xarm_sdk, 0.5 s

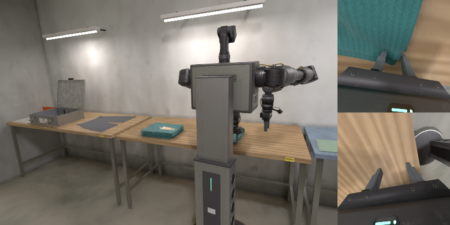R 401 -192 151, 1 0 -100, -100 2 -1, 64. L 390 37 19, 1 0 -100, -3 -100 0, 40. Base. Camera -1199 -413 646, 82 53 -23, 54 -84 -6
right.set_servo_cartesian([401.0, -192.5, 151.3, -179.5, -0.2, -91.2])
right.set_gripper_position(496)
left.set_servo_cartesian([390.5, 36.5, 18.6, 179.9, -0.3, -1.5])
left.set_gripper_position(307)
base.move(0.0, 0.0, 0.0)

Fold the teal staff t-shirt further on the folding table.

right.set_servo_cartesian([401.2, -192.5, 151.2, -179.5, -0.2, -91.2])
left.set_servo_cartesian([390.5, 42.5, 16.9, 179.9, -0.1, -1.3])
left.set_gripper_position(191)
